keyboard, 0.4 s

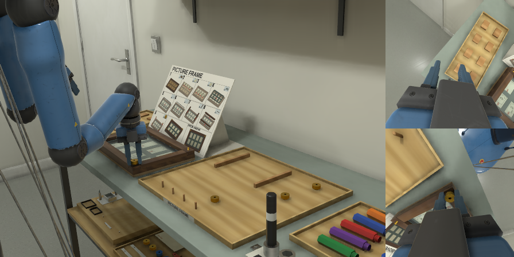R -223 564 1405, 1 100 0, -98 1 -20, 24. L -541 436 1905, 25 82 51, 90 0 -44, 46. Base. Camera 1470, -2 31 95, 100 5 0

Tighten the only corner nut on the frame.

R> f1 z14
